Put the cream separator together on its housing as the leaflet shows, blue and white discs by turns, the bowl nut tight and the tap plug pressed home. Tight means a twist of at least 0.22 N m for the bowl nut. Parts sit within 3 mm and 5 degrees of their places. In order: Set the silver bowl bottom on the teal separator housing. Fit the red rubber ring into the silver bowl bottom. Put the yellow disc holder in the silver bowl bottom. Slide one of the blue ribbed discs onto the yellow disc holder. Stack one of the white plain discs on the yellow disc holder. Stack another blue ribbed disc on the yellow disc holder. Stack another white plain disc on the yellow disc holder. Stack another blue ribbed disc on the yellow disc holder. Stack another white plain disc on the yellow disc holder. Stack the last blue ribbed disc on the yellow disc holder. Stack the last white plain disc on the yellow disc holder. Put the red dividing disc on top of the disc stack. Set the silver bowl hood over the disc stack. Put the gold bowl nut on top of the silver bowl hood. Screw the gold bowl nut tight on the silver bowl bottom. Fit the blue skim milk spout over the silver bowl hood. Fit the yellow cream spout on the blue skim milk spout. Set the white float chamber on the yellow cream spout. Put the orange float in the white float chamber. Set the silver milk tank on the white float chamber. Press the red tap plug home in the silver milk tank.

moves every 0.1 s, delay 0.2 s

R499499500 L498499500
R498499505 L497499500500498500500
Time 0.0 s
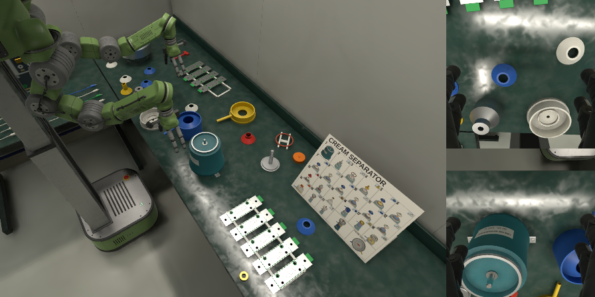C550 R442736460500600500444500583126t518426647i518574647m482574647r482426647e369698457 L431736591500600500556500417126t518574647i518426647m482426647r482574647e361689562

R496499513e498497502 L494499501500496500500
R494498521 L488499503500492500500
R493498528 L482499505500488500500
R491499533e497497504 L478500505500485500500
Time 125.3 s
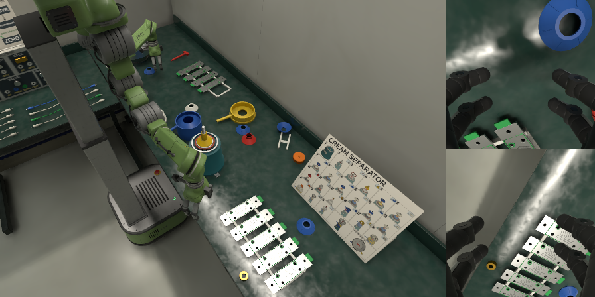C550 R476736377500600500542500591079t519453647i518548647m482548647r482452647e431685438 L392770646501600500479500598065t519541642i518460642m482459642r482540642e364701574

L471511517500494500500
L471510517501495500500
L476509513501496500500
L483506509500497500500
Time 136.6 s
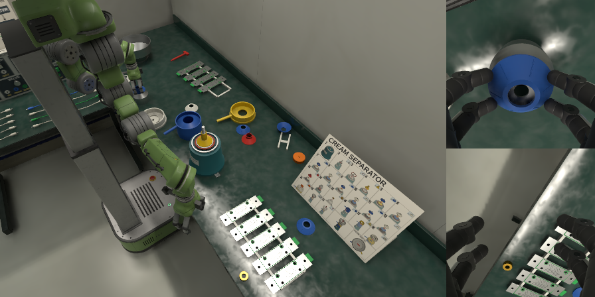C550 R469736365500600500542500591079t519453647i518548647m482548647r482452647e424685426 L374766584500600500475500597056t518535640i518463640m482466640r482536640e337702517

L501503501
hold
hold
L499500501
hold
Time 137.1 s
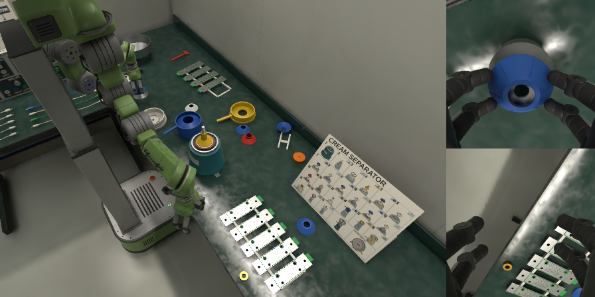C550 R469736365500600500542500591079t519453647i518548647m482548647r482452647e424685426 L374767584500600499475500597056t518535640i518463640m482466640r482536640e337702518

Lt500498499i500505499m500503499r500495499
Lt500499500i500502500m500501500r500498500
Lt500500501i500499501m500500501r500501501
Lt500500502i500498502m500499502r500502502
Lt500501503i500497504m500498504r500503504
Lt500502504i500497505m500497505r500503505
Lt500506506i500495505m500493505r500505505
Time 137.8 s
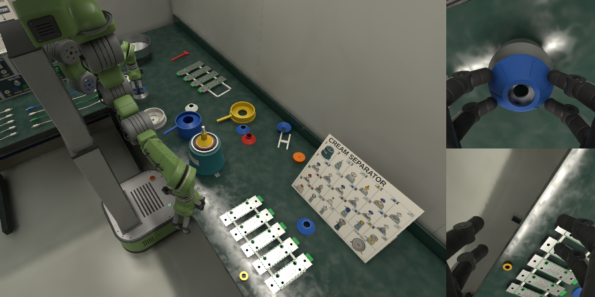C550 R469736365500600500542500591079t519453647i518548647m482548647r482452647e424685426 L374767584500600500475500597057t518535641i518462641m482465641r482537641e337702518

Lt500511505i500493503m500489504r500507503
Lt500510502m500492501r500506501
hold
Lt500502499i500498500r500503500
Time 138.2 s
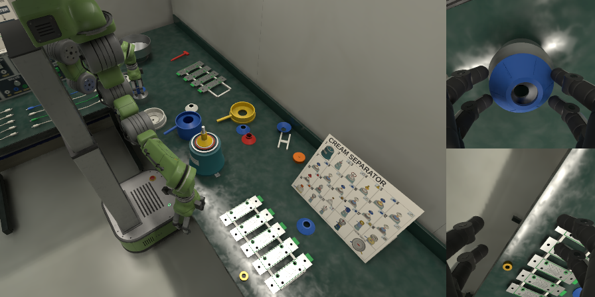C550 R469736365500600500542500591079t519453647i518548647m482548647r482452647e424685426 L374767584500600500475500597071t518543647i518456647m482457647r482543647e337702518

Lr500502499
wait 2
L499501501499500499500
L499502501498500499500m500499500
L498503501497500498500
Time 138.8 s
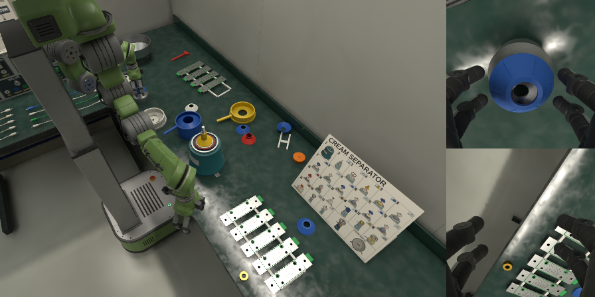C550 R469736365500600500542500591079t519453647i518548647m482548647r482452647e424685426 L374767584500600500475500597080t518548647i518452647m482453647r482548646e337702518

L498503502497500497500
L498504502496500496500
L498504501496500497500
L498503501497500498500
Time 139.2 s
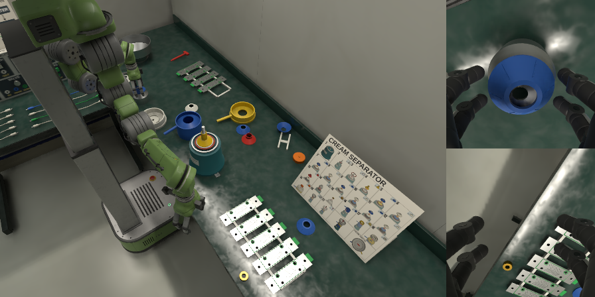C550 R469736365500600500542500591079t519453647i518548647m482548647r482452647e424685426 L374768584503600496475504597080t518548647i518452647m482452647r482548646e339703518

L499502501498500498500
hold
L499501501499500500500
hold
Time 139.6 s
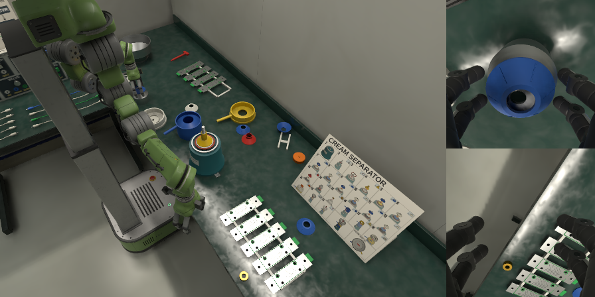C550 R469736365500600500542500591079t519453647i518548647m482548647r482452647e424685426 L374769585506599492476510596080t518548647i518452647m482452647r482548646e340703519

hold
Lt500497500i500502500m500502500r500496501
Lt500495499i500504499m500504499r500494498
hold
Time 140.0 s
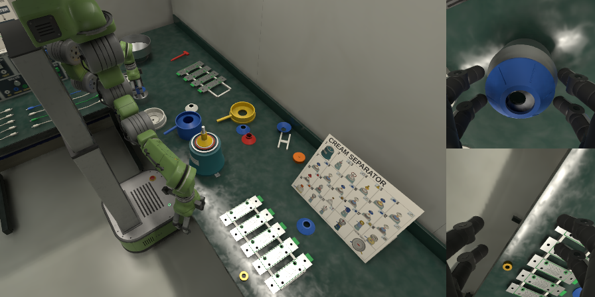C550 R469736365500600500542500591079t519453647i518548647m482548647r482452647e424685426 L374770585506599491476511596080t518548647i518452647m482452647r482548646e341703520

Lt500497497i500505496m500505496r500495494
Lt500497497i500504498m500504498r500498499
Lt500496500i500506500m500507500r500495500
Lt500493500i500510500m500510500r500491500
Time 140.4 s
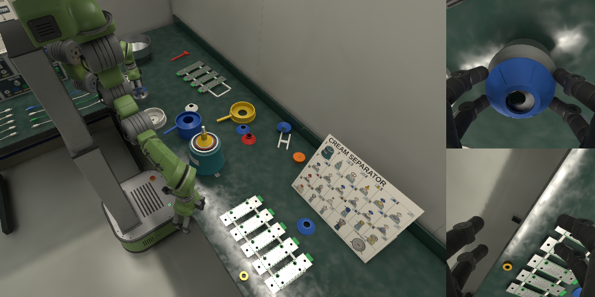C550 R469736365500600500542500591079t519453647i518548647m482548647r482452647e424685426 L374770585506599491476511596068t518542645i518458644m482458644r482540642e341703520

hold
Li500507499m500506499r500493499
Li500503499r500497499
Lt500498499i500501499m500501499
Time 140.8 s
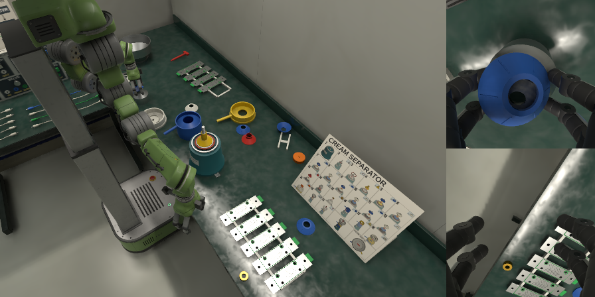C550 R469736365500600500542500591079t519453647i518548647m482548647r482452647e424685426 L374770585506599491476511596053t518536644i518467644m482467644r482533642e341703520

L499500500r500499499
Lt500499499i500500499m500500499
hold
Lm500500499
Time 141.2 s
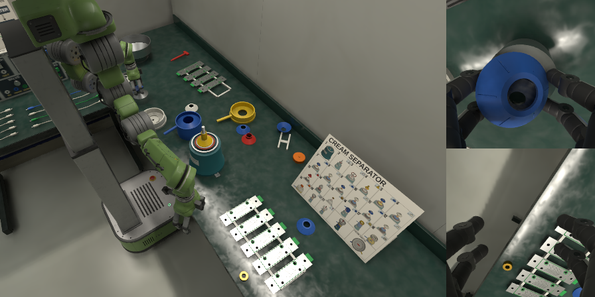C550 R469736365500600500542500591079t519453647i518548647m482548647r482452647e424685426 L374770585506599491476511596050t518534643i518469643m482469643r482531642e341703520

Lt500499499r500500499
hold
Li500501499
hold
Lm500500499
